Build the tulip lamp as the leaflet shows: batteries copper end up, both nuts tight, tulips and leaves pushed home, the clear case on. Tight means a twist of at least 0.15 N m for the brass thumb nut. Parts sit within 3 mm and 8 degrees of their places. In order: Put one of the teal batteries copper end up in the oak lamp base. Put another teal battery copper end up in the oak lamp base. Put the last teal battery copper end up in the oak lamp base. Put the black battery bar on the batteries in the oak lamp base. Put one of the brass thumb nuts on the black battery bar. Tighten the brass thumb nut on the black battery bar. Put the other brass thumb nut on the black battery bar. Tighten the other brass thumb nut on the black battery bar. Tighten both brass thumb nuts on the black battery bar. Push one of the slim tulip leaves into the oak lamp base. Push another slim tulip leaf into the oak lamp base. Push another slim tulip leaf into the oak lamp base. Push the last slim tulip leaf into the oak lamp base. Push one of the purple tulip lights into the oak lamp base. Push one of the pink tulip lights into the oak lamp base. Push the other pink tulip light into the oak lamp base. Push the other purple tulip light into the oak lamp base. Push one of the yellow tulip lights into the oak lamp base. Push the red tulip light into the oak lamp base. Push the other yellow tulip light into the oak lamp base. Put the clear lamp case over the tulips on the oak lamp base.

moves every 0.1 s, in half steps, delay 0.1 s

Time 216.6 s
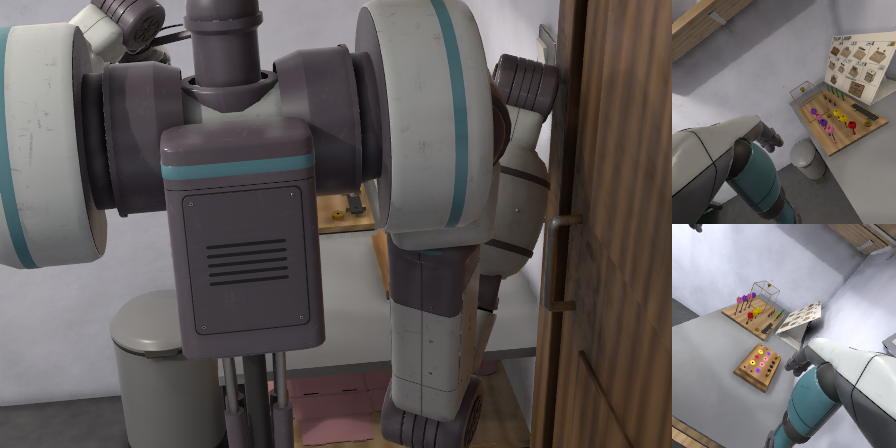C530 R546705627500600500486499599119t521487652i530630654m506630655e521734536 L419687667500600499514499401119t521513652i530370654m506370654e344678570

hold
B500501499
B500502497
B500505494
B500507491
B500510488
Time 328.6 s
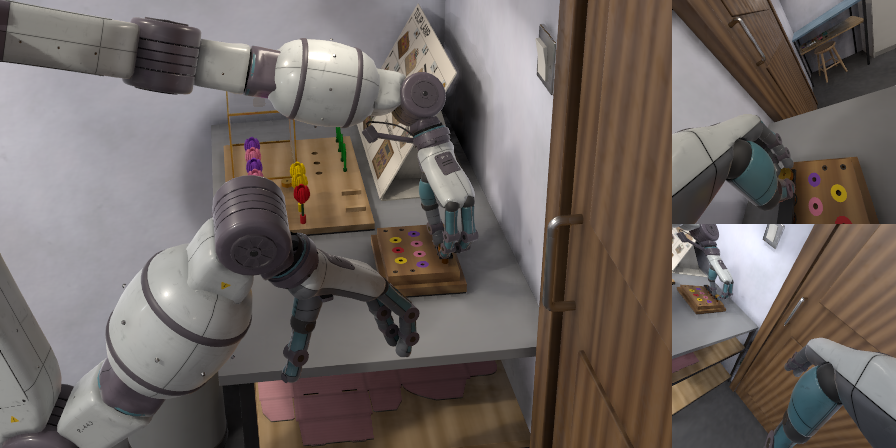C530 R494705528500600501590499543119t521487652i530630654m506630655e399734524 L537749668500600501447499585015t522462653i534425655m508427653e421662675

L500494500500474500500t500500499i499499500m500499500
L498494502500452500500t500500499i499499500m500499500
L496496502498438498500t500502499i499497500m500497500e436494583
L494498499498438496500i500497500
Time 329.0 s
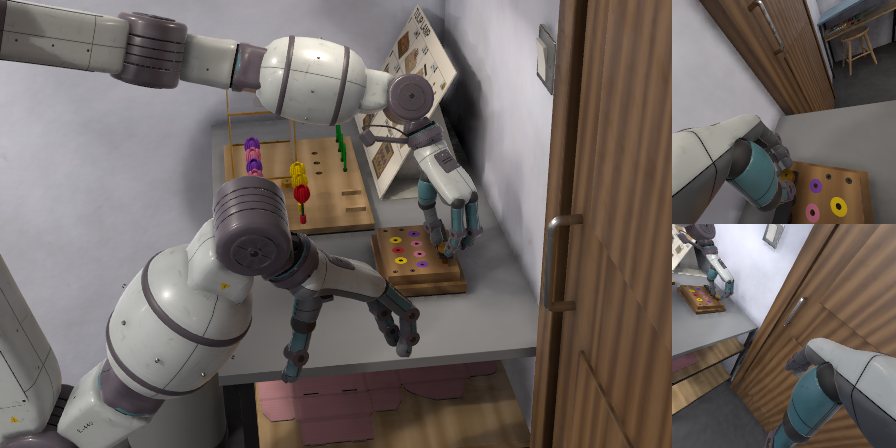C530 R494705528500600501590499543119t521487652i530630654m506630655e399734524 L537748668499600501423498564018t522463652i533423655m508425653e412662687

L494500497498442498500
L496502496498444498500t500499500e471486538
L498502498498446498500e474504524
L496500498500448498500
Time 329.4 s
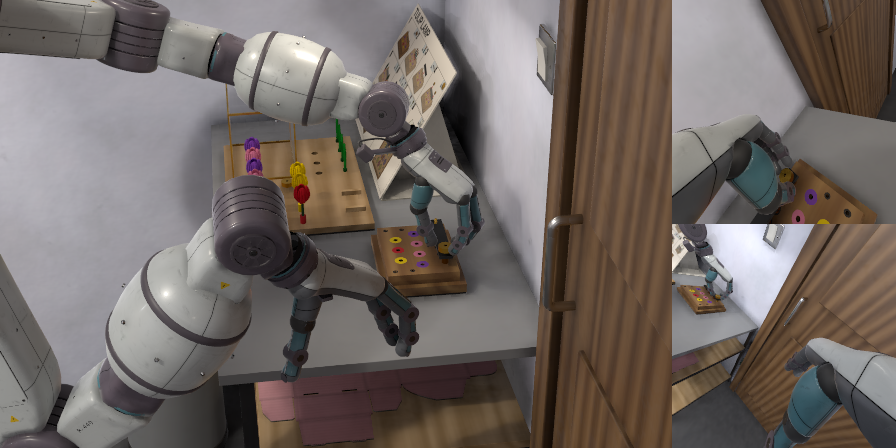C530 R494705528500600501590499543119t521487652i530630654m506630655e399734524 L536747667499600500404499528021t522464652i534421655m508423653e406659695

L496500500500448500500i500501500
L496502500500446500500
L496504500502444500500
L496504498502436500500
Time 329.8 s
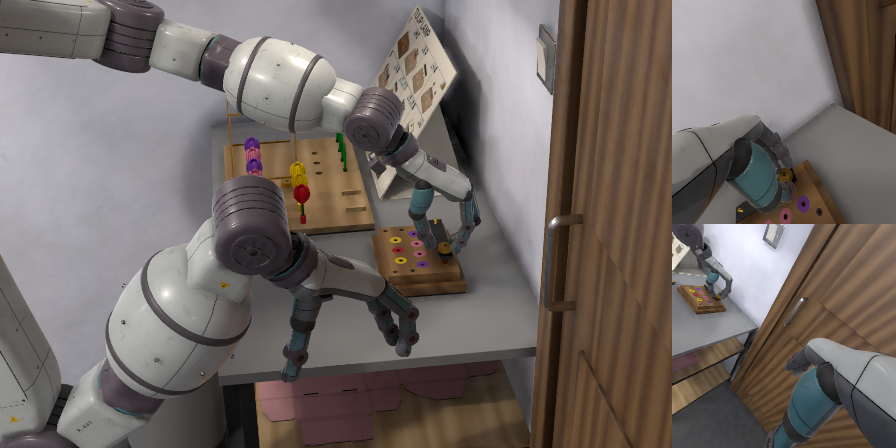C530 R493705528500600500590499543119t521487652i530630654m506630655e399734524 L536747667499600500401499489021t522463652i534421655m508422654e404660696

L498502498502426500500m500502499
L498504498502416500500m499503499
L498504498504404500500m499504498e544526440
L498504496504394502500
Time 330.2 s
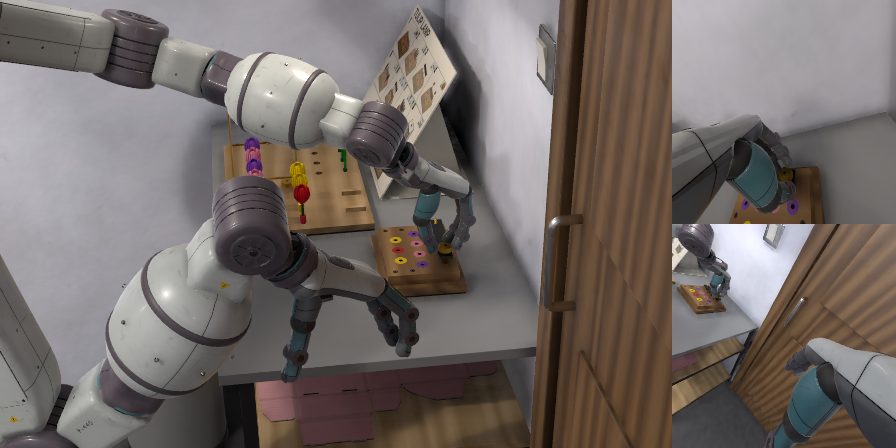C530 R493705528500600500590500543119t521487652i530630654m506630655e399734524 L535747667501600499424500435022t522463652i534420655m508422653e408666689

L500506496504390502500m500504498e574518396
L500508496502390502500
L500508498504398502500
L500510498502408504500m501502500
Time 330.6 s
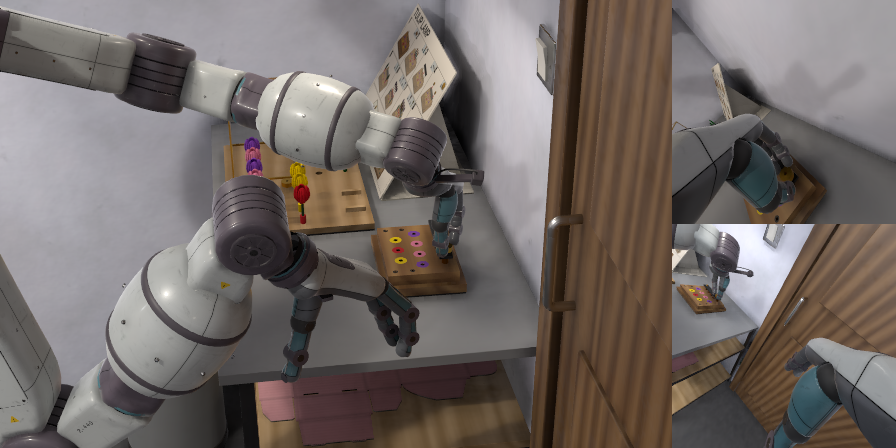C530 R494705528500600500590500543119t521487652i530630654m506630655e399734524 L536748667502600499490499400020t522463652i534421655m508424652e422669667

L498508498502422504500i499501499
L498504498502438504500e562462389
L496504500504450504500
L498500502504466502500i500501500m500500501
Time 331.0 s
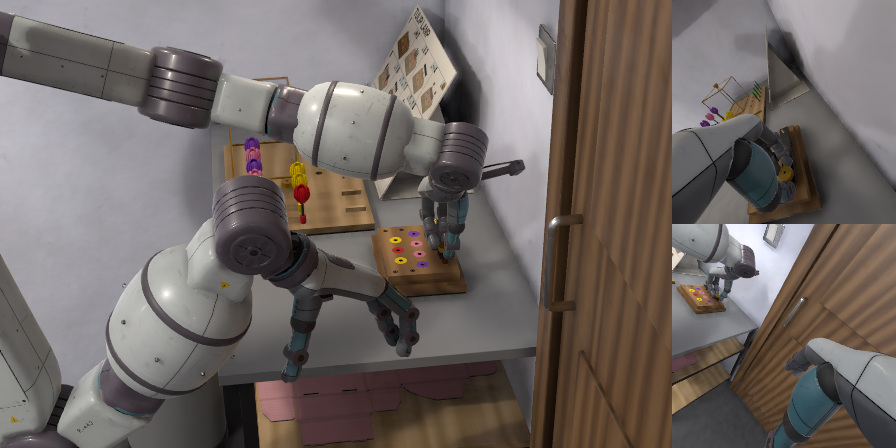C530 R494705528500600500590499543119t521487652i530630654m506630655e399734524 L536749667501600500537500407020t522463652i533421654m508425652e435663644

L496500498502484502500
L496500500m500499500
hold
Li500501500
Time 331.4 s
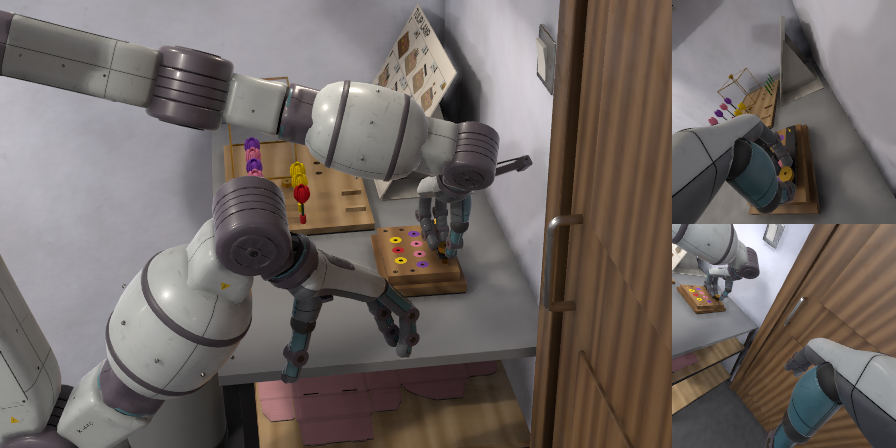C530 R494705528500600500590499543119t521487652i530630654m506630655e399734524 L536749667500600501543501410020t522463652i533421654m508424653e437661638

hold
Lt500501501i500501500m501499502
L500500502500504500500t500498501i500502500m501501502
L499500506500506500500i500501500m500502502
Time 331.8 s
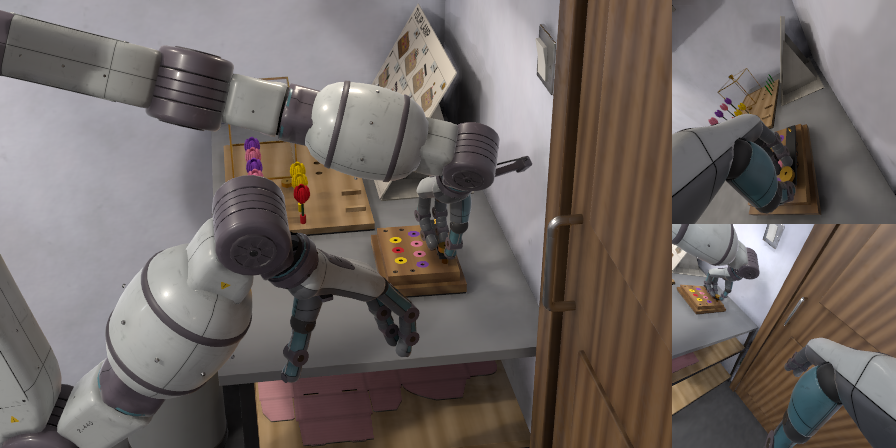C530 R494705528500600501590499543119t521487652i530630654m506630655e399734525 L536749667500600501542501409021t522463653i534421655m509423654e437662639

L497500508500506500500t500496500i500501500m500503500
L500500504500512500500t500494498i500503499m500503498e491502533
L502502500500530500500t502481494i499509497m499508496
L500500498500548502500t503470489i498514495m499512494
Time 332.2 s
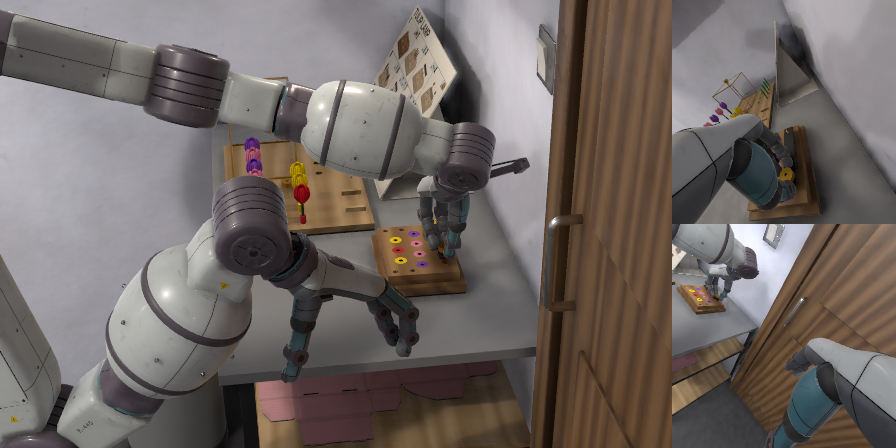C530 R494705528500600501590499543119t521487652i530630654m506630655e399734525 L536748667500600501532501405015t521461653i534424654m509427653e434663647

L496502500498568502500t503470489i498514495m499512494e445514624
L494500497498584500500t503470489i497515495m499512494
L494500499498596500500t503472489
L494500499498606502500t502473490m499512495e424486626
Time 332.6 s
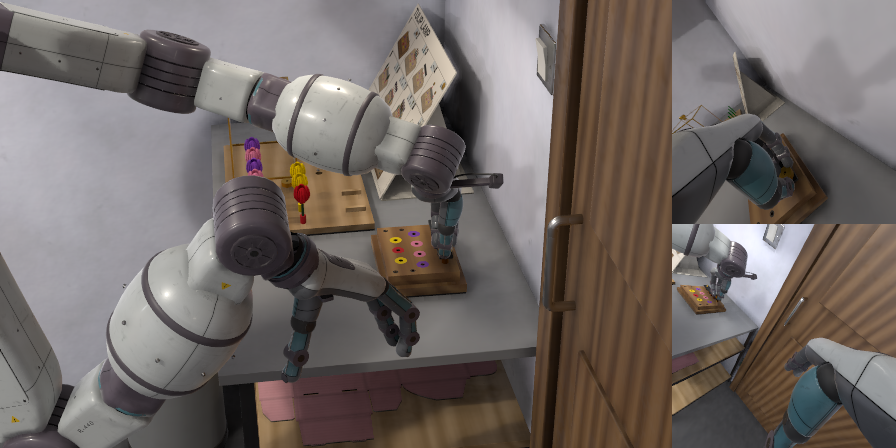C530 R494705528500600501590499543119t521487652i530630654m506630655e400734525 L536749667500600502475502403012t522458652i534424654m508428653e422665672

L494500501496614502500t502476490i498514495m500511495
L494500501496618502500t501478492m500510496e426472604
L496500504496608500500t501479493i498513496
L498500502496590500500t500481493m500509496e459474555
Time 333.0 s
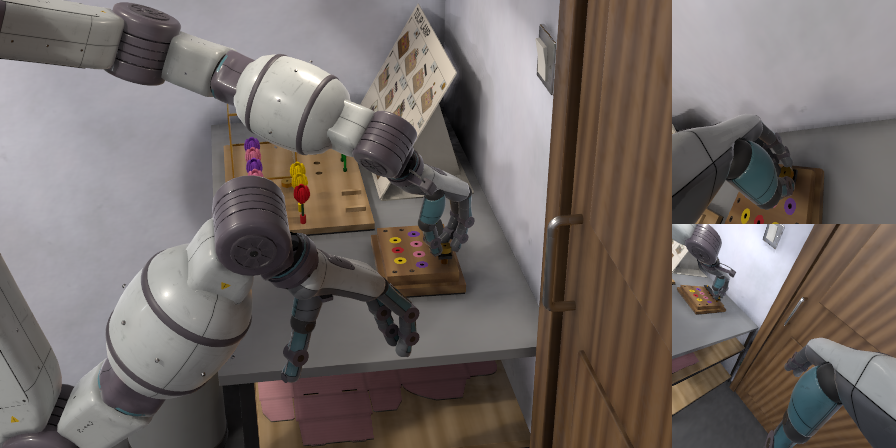C530 R494705528500600501590499543119t521487652i530630654m506630655e399734525 L535749667499600502413500451012t522458652i534423654m508428653e409660692

L500500502496578500500i498512496
L500500502496570500500t500483494i498512496m500508496
L502500502496562500500
L502500502496554500500
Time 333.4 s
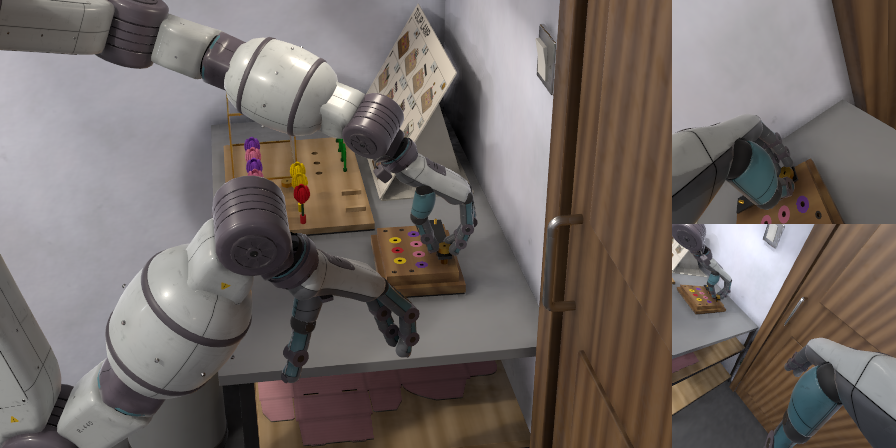C530 R494705528500600501590499543119t521487652i530630654m506630655e399734524 L536749668499600502400499500012t522458652i534424654m509427653e406656697

L502500502498552500500t501482494
L502500502498550500500
L502498502500550500500t501480493m499509496
L502498502500552502500
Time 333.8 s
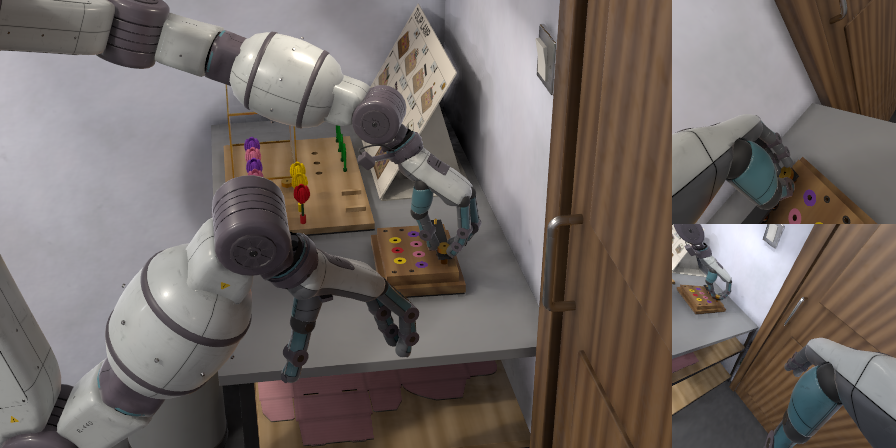C530 R494705528500600500590499543119t521487652i530630654m506630655e399734524 L536749668500600501407499536012t522459652i534424654m509428653e407658695

L504498504500554502500
L504498504500554500500
L504500502500556500500
L504500500500558502500
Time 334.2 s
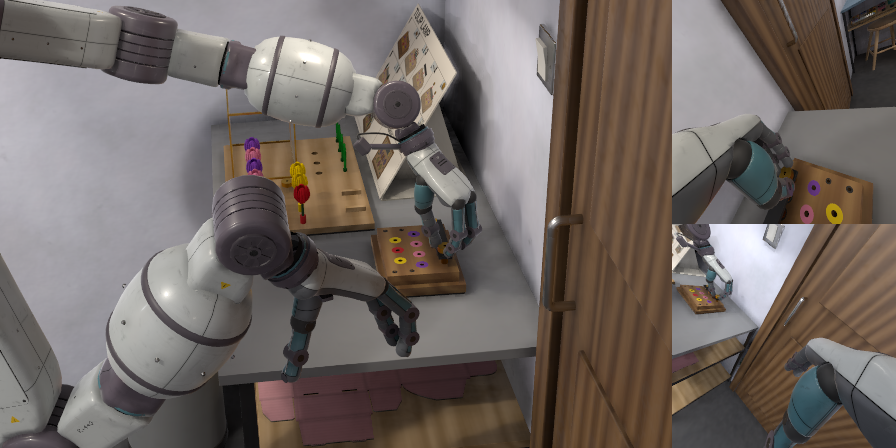C530 R494705528500600500590499543119t521487652i530630654m506630655e399734524 L536749668500600501428499569012t522458652i534424654m508428653e413663686

L504500498500556502500i497512496
L504500498500536502500
hold
hold
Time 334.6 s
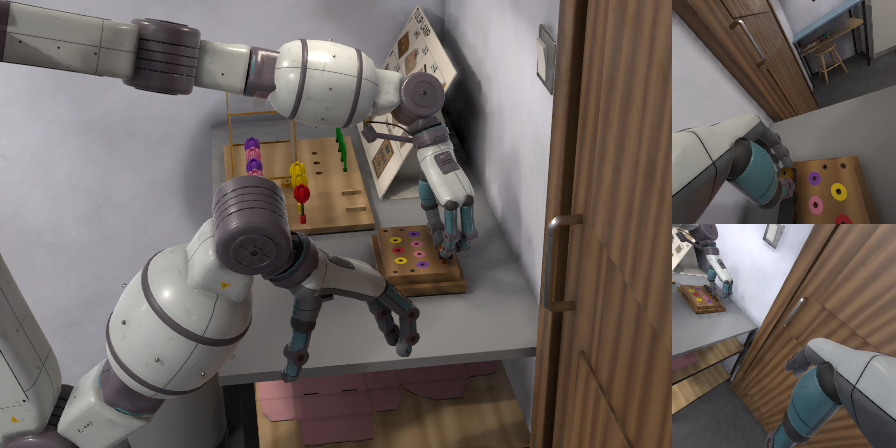C530 R494705528500600500590499543119t521487652i530630654m506630655e399734524 L537749668500600500449500586012t522459652i533424654m508428653e423662673

hold
L502498498502498500500t500484495i499509497m500506497
L502496498502494500500t500495498i500503499m500502499
L500494500500486500500t500501500i500499500m500499500
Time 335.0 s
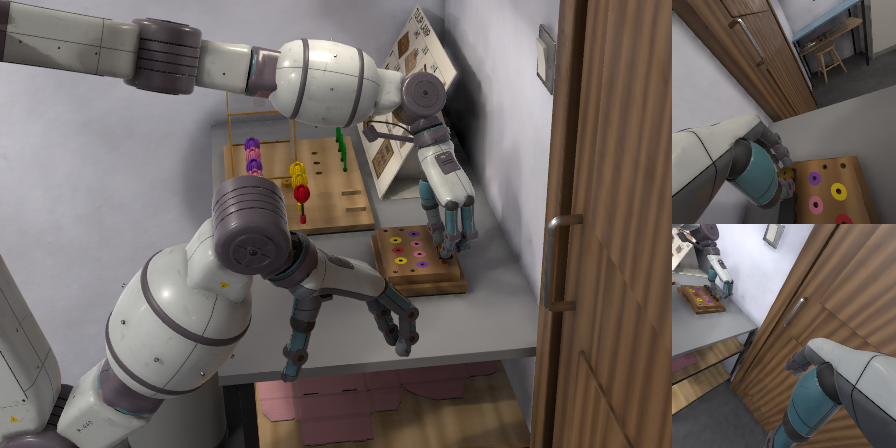C530 R494705528500600501590499543119t521487652i530630654m506630655e399734525 L537749668500600501447499585013t522460653i534424654m508428653e422662674

L500494502500478500500
L498494502500460500500i499499500m500499500
L496494502500442498500t501500500i500499500m500499500e438494581
L494498501498436498500t500502500i500498500m500497500
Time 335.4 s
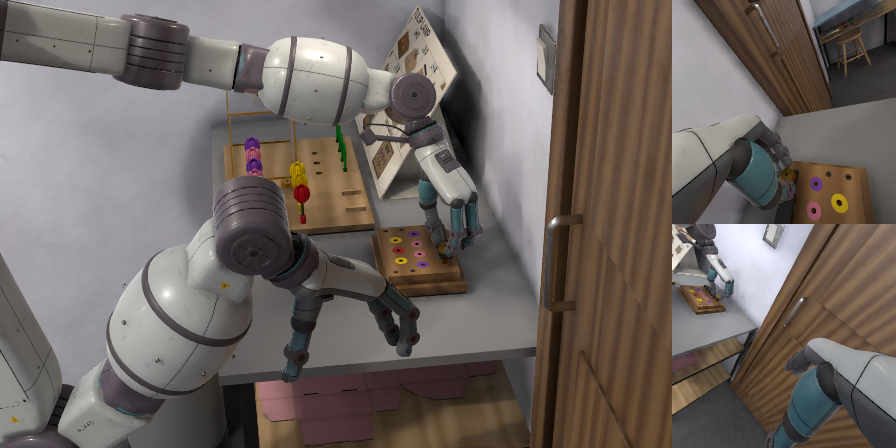C530 R494705528500600501590499543119t521487652i530630654m506630655e399734524 L537748668499600502426498567016t522461653i533422654m508427653e413662686

L494500499498440498500i500498500
L496502498498444498500
L496502496498446498500m500497500e475486532
L496500498498448498500i500501500e476506520
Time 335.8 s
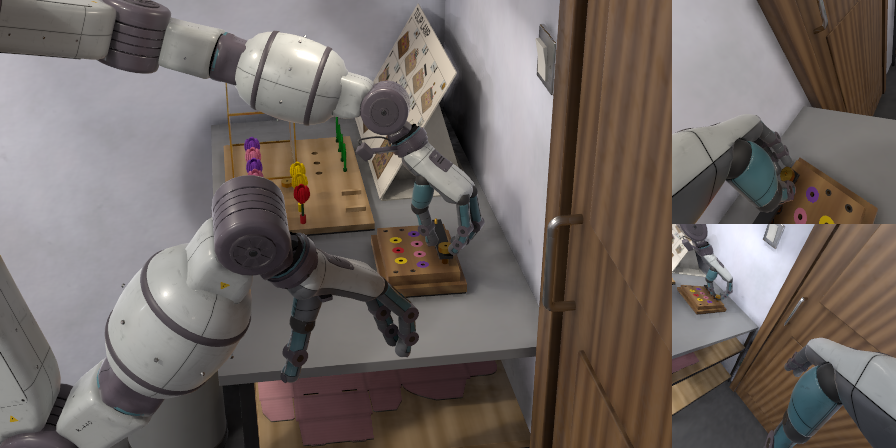C530 R494705528500600501590499543119t521487652i530630654m506630655e399734525 L536747668499600501405499531021t522463653i533420654m508424653e406658695

L496502500500448500500t500501500m500497501
L496502500500446500500
L498500498502446498500
L498502498502440500500i500499500
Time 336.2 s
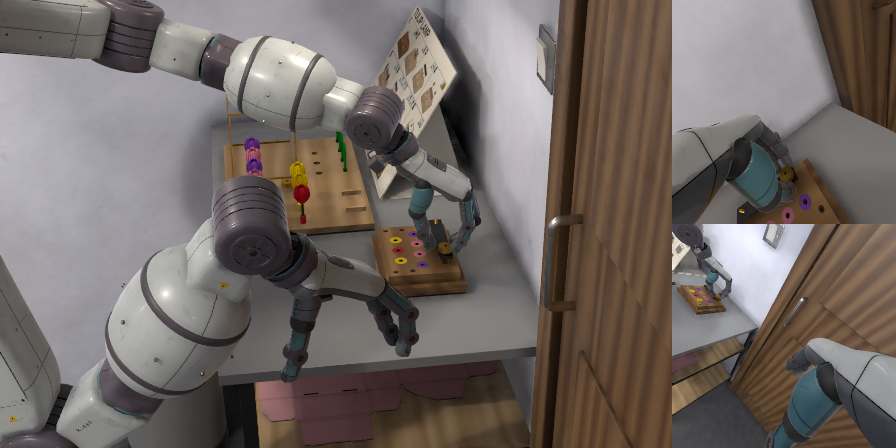C530 R493705528500600501590499543119t521487652i530630654m506630655e399734525 L535747668499600500400499493023t522464653i534420654m508421654e404660696

L498502498502430500500i499500500
L498502500502420500500m501500500
L500502498502410500500i500501500e537526449
L500500498502398500500
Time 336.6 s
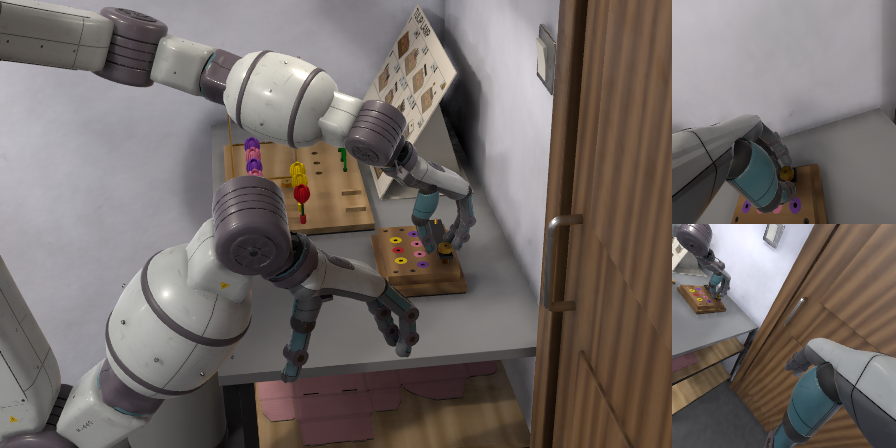C530 R493705528500600500590499543119t521487652i530630654m506630655e399734524 L535747667500600499419499441024t522464653i533419655m509420654e407665690

L502502498504392500500i500502500e569520408
L502506496504390502500
L502506496504396502500i500502499
L502506498502402502500i500500499e578492368
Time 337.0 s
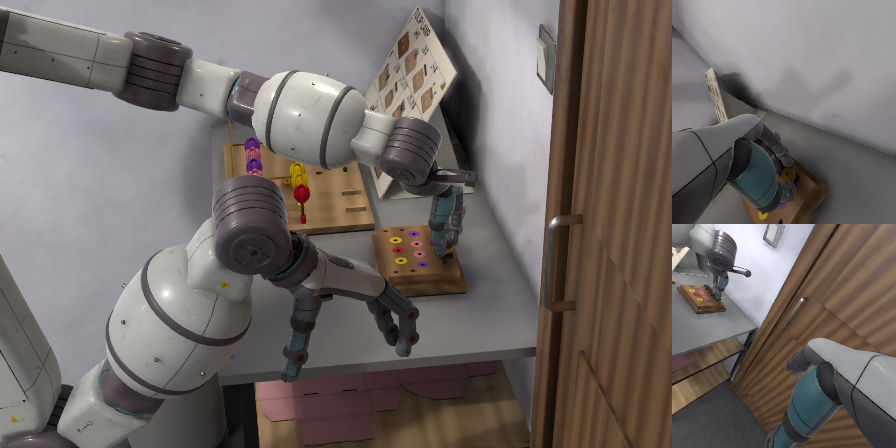C530 R494705528500600500590499543119t521487652i530630654m506630655e399734524 L536748667501600499483499401023t522464653i533421655m509420654e421669670

L502504500502416502500i500499500
L500502500502434504500
L496506500502448504500e556462395
L496502502502460502500
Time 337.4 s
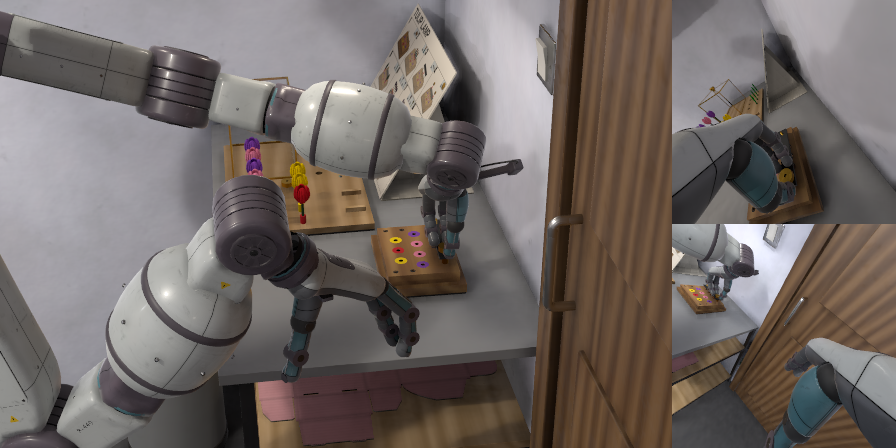C530 R493705528500600500590500543119t521487652i530630654m506630655e399734524 L536749667501600500534499406024t521464653i533420654m509420654e434664647

L498500502502476502500
Lt500499500
hold
hold
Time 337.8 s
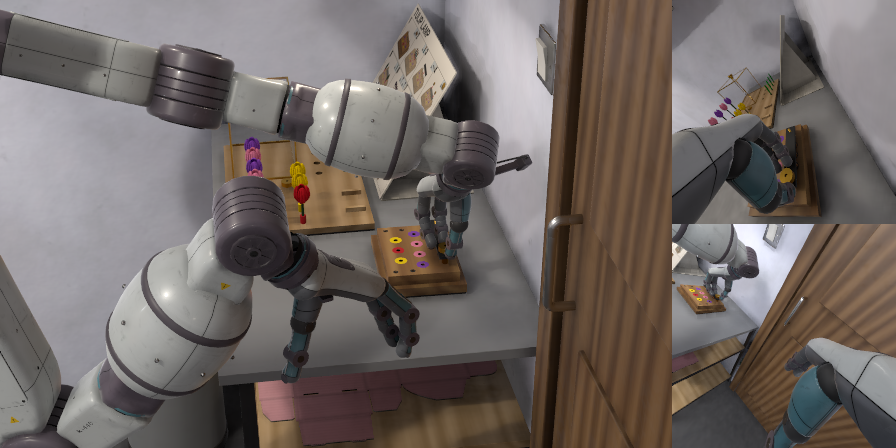C530 R494705528500600500590499543119t521487652i530630654m506630655e399734524 L536749668500600500544500410025t521466653i533420654m509420654e438661638

L500500500502504500500t501500500i500502500m500502500
L500500498500506500500i500505500m500504500
L500502498500508500500m500504500
L502500500500510500500i500505500m500505500
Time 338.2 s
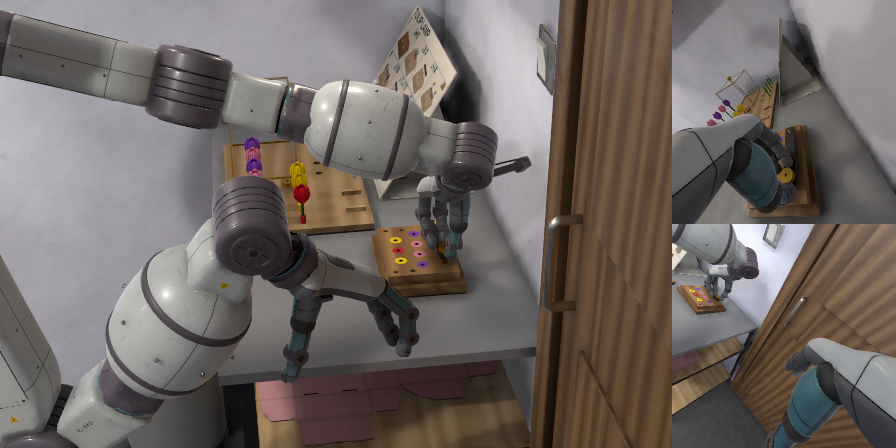C530 R494705528500600501590499543119t521487652i530630654m506630655e399734524 L536749667500600501540501408022t522466653i533424655m509424654e436662641

L502500498500526500500t500492498i500502499m500502499e478510562
L500500496500546500500t501480495i499507497m499507497
L496502496498566500500t503471490i498513495m499511494
L496500496498580500500t503470489i497516494m499513494e439508623
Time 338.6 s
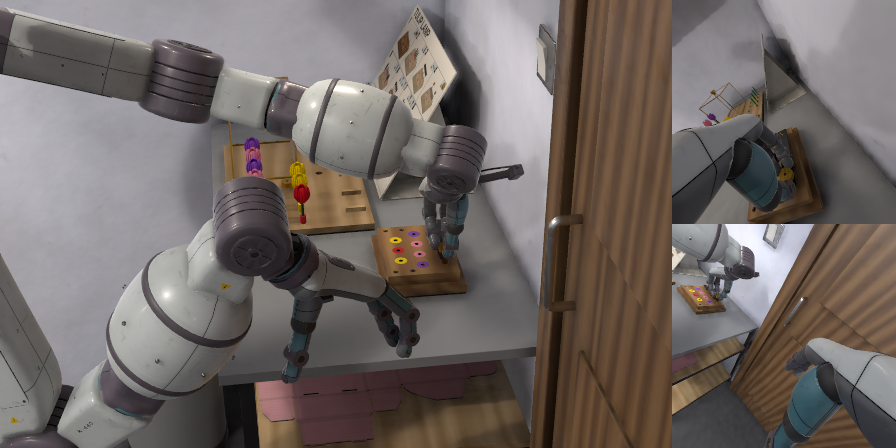C530 R494705528500600501590499543119t521487652i530630654m506630655e399734525 L536749667500600502511502401014t522459652i534423654m508427653e429665658

L496500496498592502500i497518494
L496498498498604502500e429486624
L496500500496612500500i497519493
L496500500496614500500t502474490e426476608
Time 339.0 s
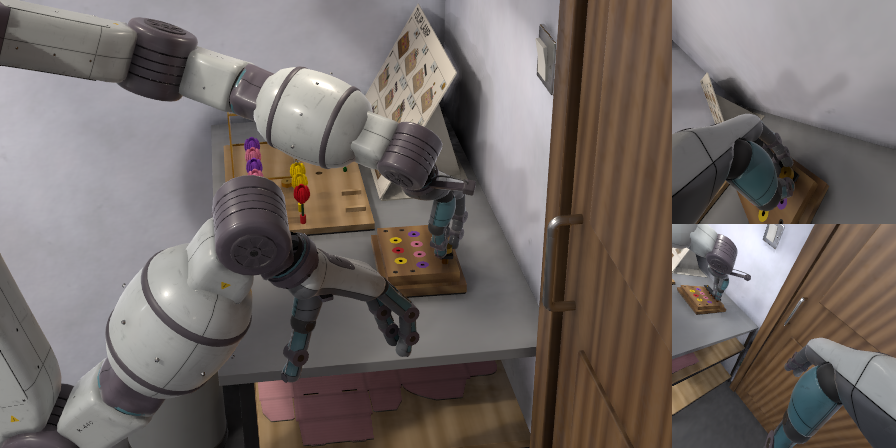C530 R494705528500600501590499543119t521487652i530630654m506630655e399734525 L536749667499600502442501418012t522458652i534423655m508428653e415663682

L496498500496610500500t502476491i497519493m500510495
L498498500496594500500t502477492m500508496
L502498500496580500500t502478493i497518494e474476538
L504498500496572500500t503479493i496517494m500507497
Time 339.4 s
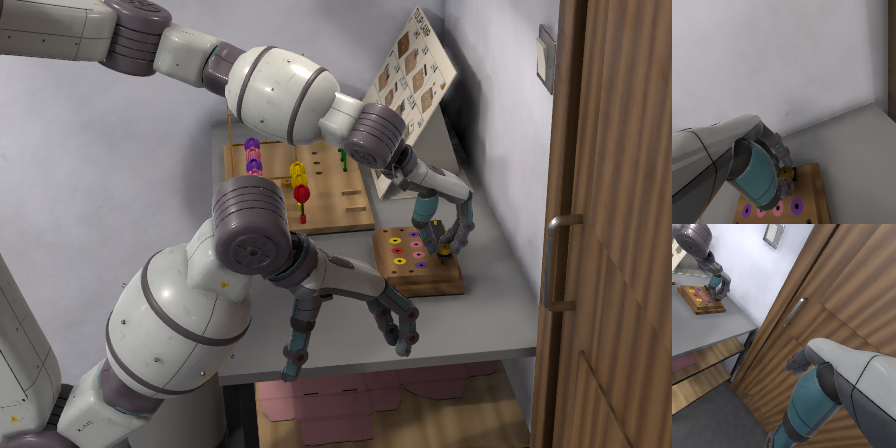C530 R493705528500600501590499543119t521487652i530630654m506630655e399734525 L535749668499600502403500474011t521458652i535423655m509429652e406658695

L504498500496564500500t503480493
L504500500498556500500t504481494i497515495m500506498
L504498500498552500500t504482494m500505498
L504498502498550500500i497514495
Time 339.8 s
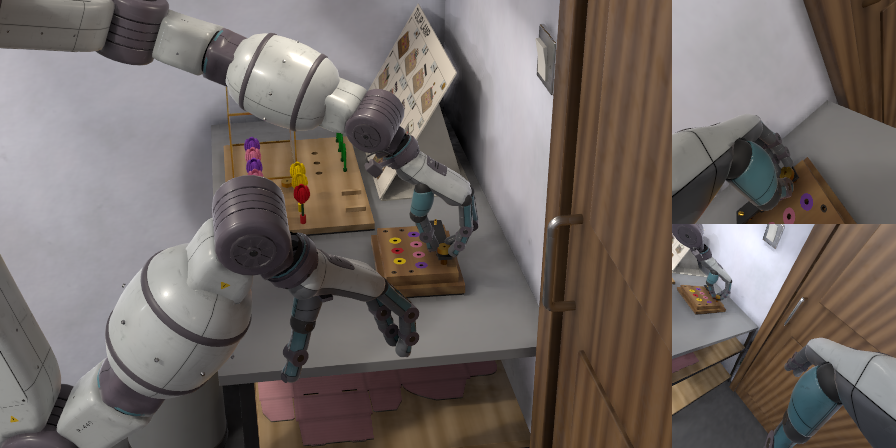C530 R493705528500600500590499543119t521487652i530630654m506630655e399734524 L536749668500600502401499517012t521459652i535424655m509429653e406655696

L504498502498548500500t503483494
L504498502500550500500m500504498
L504500502500552500500
L504498504500554500500t502482494i498515495
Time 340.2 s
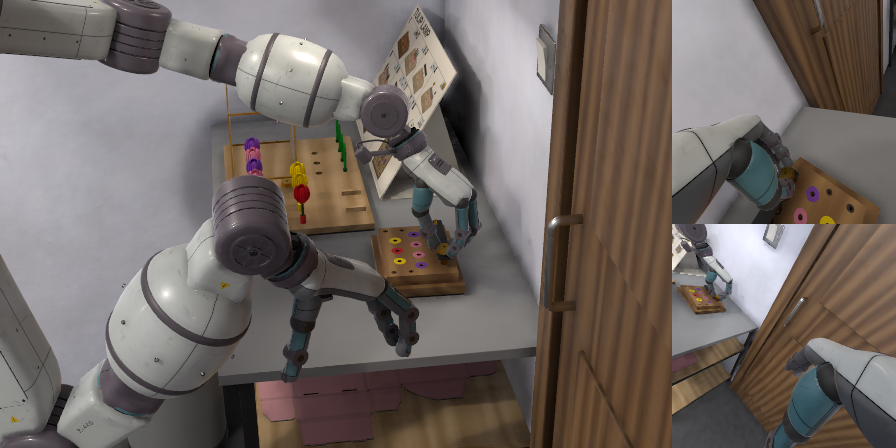C530 R494705528500600500590499543119t521487652i530630654m506630655e399734524 L536749668500600501414500551012t522459652i534423655m509429653e409660692

L504498504500556502500t502478493i497517495m499506498
L504498502502558502500
L506500501502558502500i497518494
L504500498502542502500t502480494i497516495
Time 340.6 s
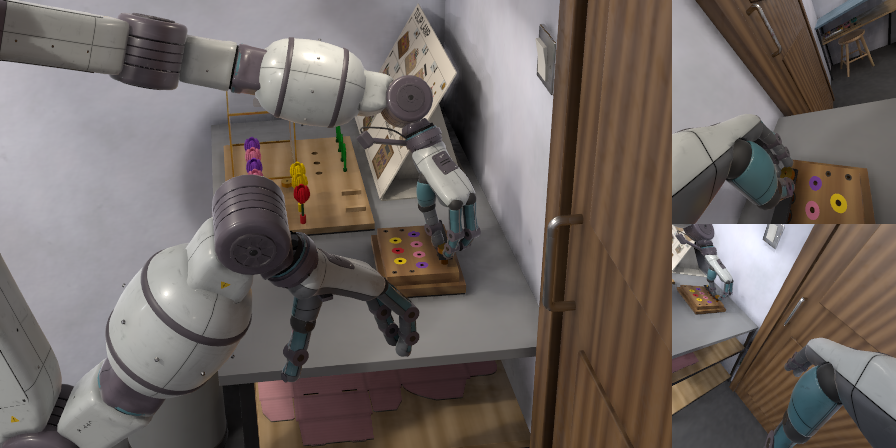C530 R494705528501600500590499543119t521487652i530630654m506630655e399734524 L537749668500600500442500581011t522458652i534423655m508430653e419662678

L502500498502520502500t502482494i498515495m501504498
L500500500t502483495i497513496m501502499
Lt502485495i498512496
Lt502487497i498510497m500501500
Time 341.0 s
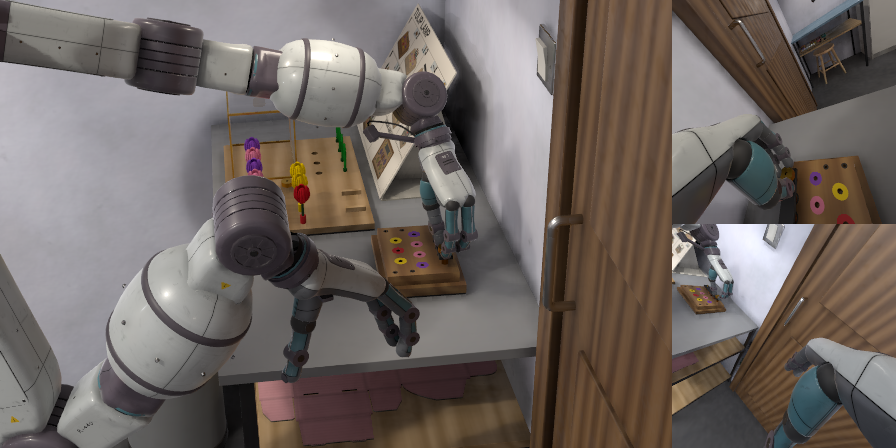C530 R494705528500600500590499543119t521487652i530630654m506630655e399734524 L537749668500600500449500586012t521459653i534424655m509430653e423661672

L500500500500498500500t501494499i499505499
L500498500500496500500t500501500i500501500m500501500
L498498500500490500500i500499500m500500499
L498496500500482500500m500499499
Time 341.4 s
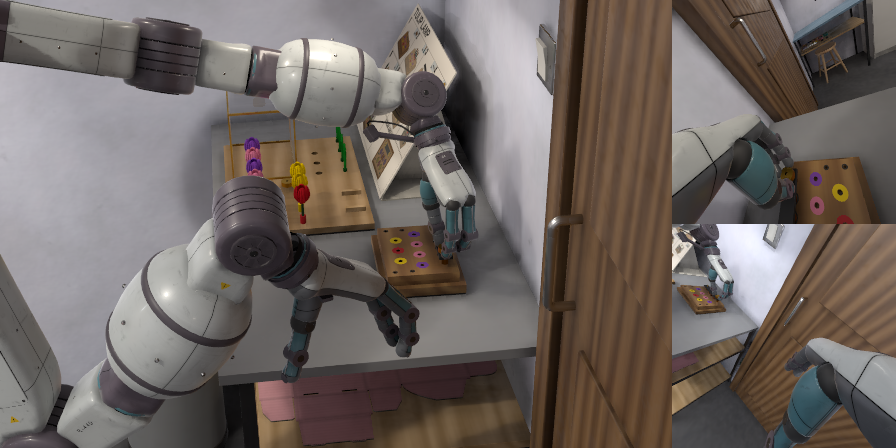C530 R494705528500600501590499543119t521487652i530630654m506630655e399734524 L537748667500600501446499584015t521462653i535423655m509429654e422662674

L498496504500464500500t500500499i500499499
L498494504500444500500t501501500i500498500m500498500e438498581
L494494501500436498500t501504500i500495500m500496500
L494496497498440496500i499495500
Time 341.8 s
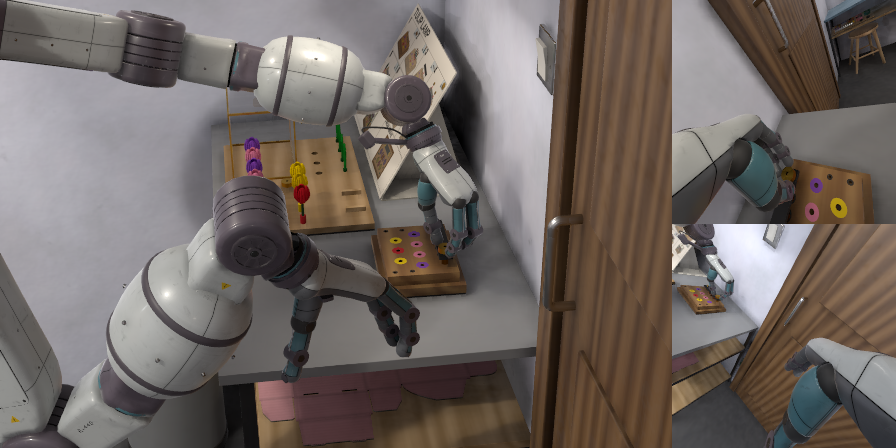C530 R494705528500600501590499543119t521487652i530630654m506630655e399734525 L537748668498600501421498561019t521463653i535420655m509427653e411661688

L498498498498444496500t500502500
L498500498498446498500t500499500i499500500m500496501
L498500498498446498500t500499500m500496501e478494522
L496502498500446500500m500496501e475526510
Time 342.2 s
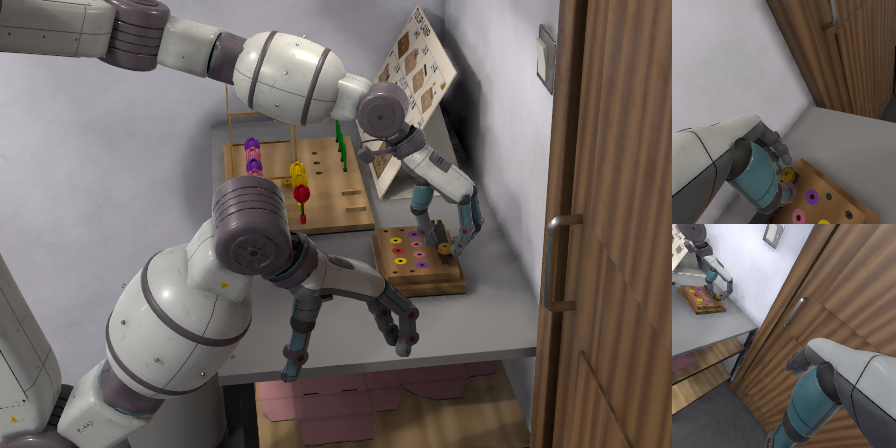C530 R494705528500600501590499543119t521487652i530630654m506630655e399734524 L536747668499600500403499525024t522464653i534418655m509422654e406658696

L496504498500444500500i500501500e474552496
L498504498502440498500e476570482
L502500498502432498500e479588462
L500504498502424498500e489596441
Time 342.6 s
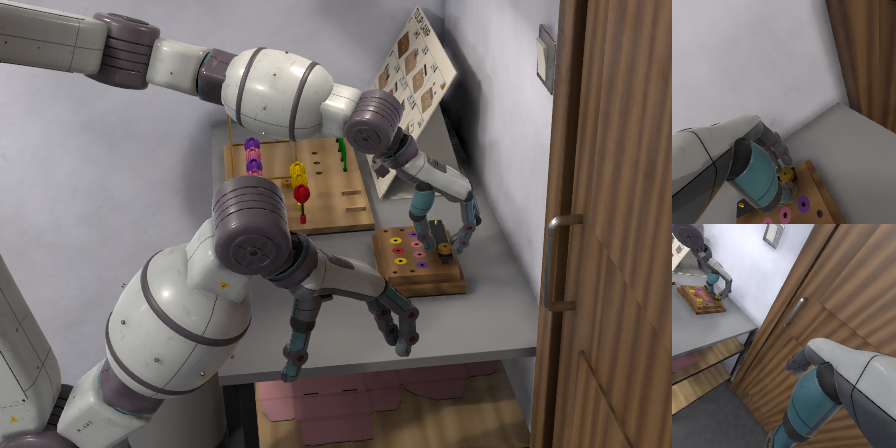C530 R494704528501600501590499543119t521487652i530630654m506630655e399734525 L536748667499600499402499481025t522465653i534419655m509420654e401671692

L500508500502420500500
L506498503504422498500
L506498503504446500500
L500506500504476502500
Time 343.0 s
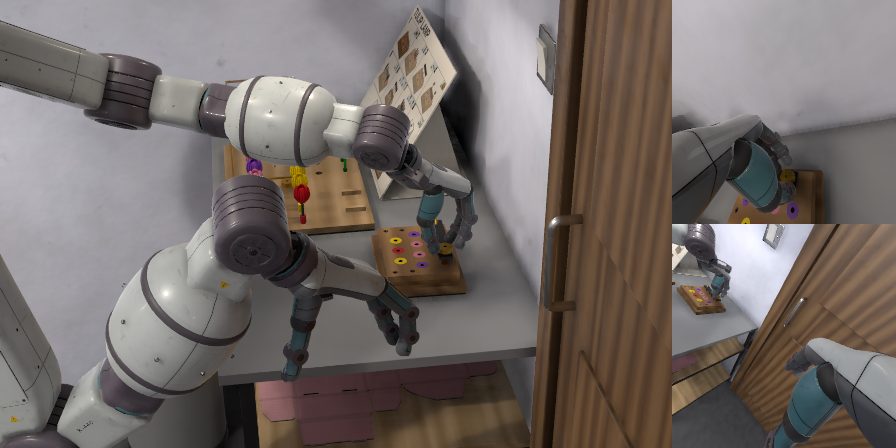C530 R494705528500600500590499543119t521487652i530630654m506630655e399734524 L537748667500600499423500436025t522465653i534419655m509420654e404681681

Li500501499
hold
L498500500502500500500
hold
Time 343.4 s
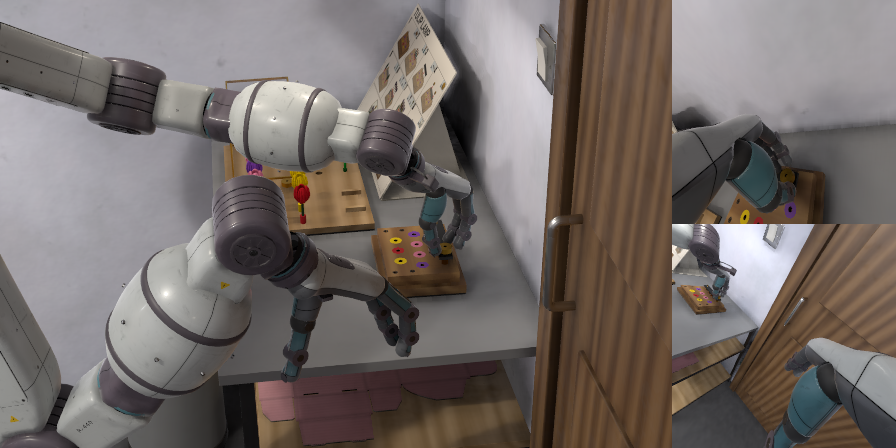C530 R493705528500600500590499543119t521487652i530630654m506630655e399734525 L536748668500600501425500434024t522465653i534420654m509420654e405681680

Lt500501500i500501500m500501500
L498502498500504500500i500504500m500504500
L498502498500506500500
L498502500500508500500i500504500m500504500
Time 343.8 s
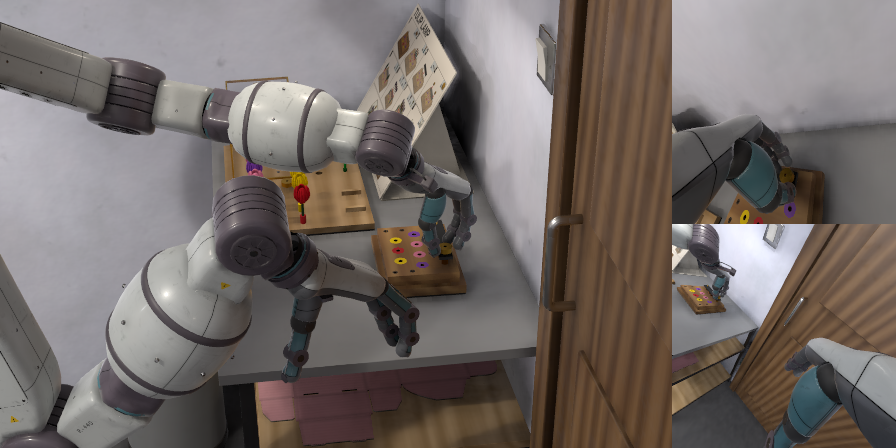C530 R494705528500600501590499543119t521487652i530630654m506630655e399734524 L536749667500600501424500436022t521466653i534423654m509423654e404681681

L500500500500514500500i500504500m500504500
L498500500500530500500t500495499i499501499m500501499
L496500500500550500500t501484496i498506498m500505497
L496500500498566500500t503473492i498511496m499510495
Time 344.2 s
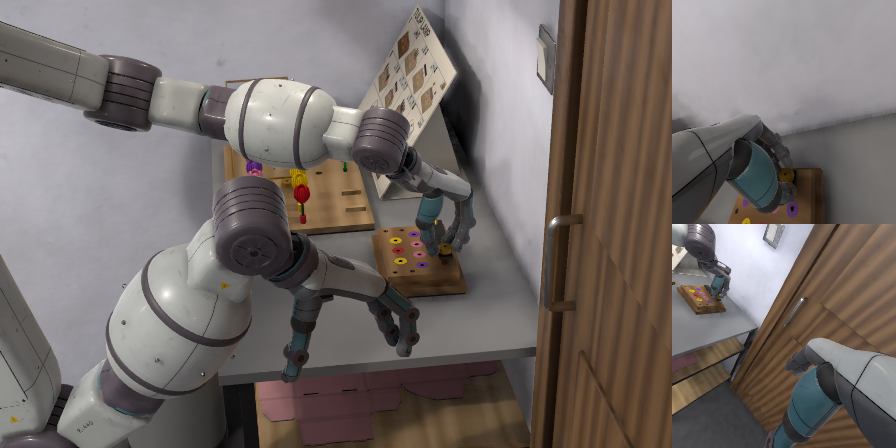C530 R494705528500600501590499543119t521487652i530630654m506630655e399734525 L536749667500600502412501453017t522461652i534423654m509425653e401680685

L498498500498574502500t503471489i498516494m499513494
L498498500498574502500t503474490
L500498500498570500500t504474490i497519494m500512495e506460527
L502500500498566500500i496520493
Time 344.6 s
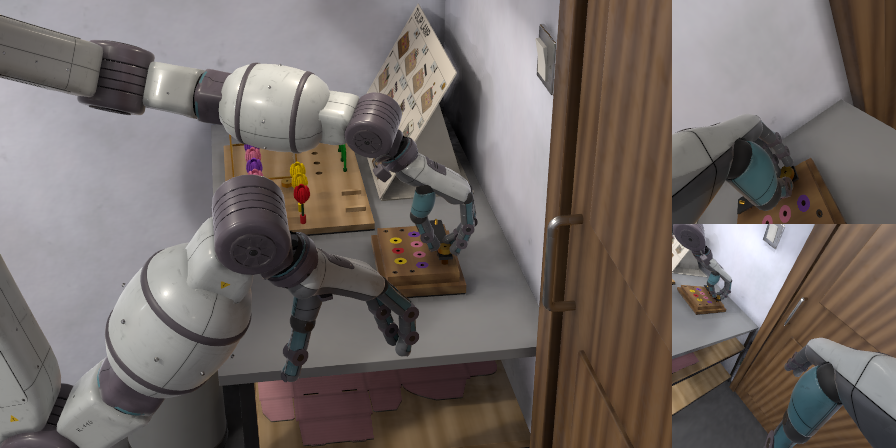C530 R494705528500600500590499543119t521487652i530630654m506630655e399734525 L536749668499600502400499503010t520456651i535422654m508430652e400674691

L502500500498564500500i496521493
L502502498496562500500t505476491m500508497
L502502498498562502500t504478492m500507498
L502502500498562502500t504480493i496519493m500506498
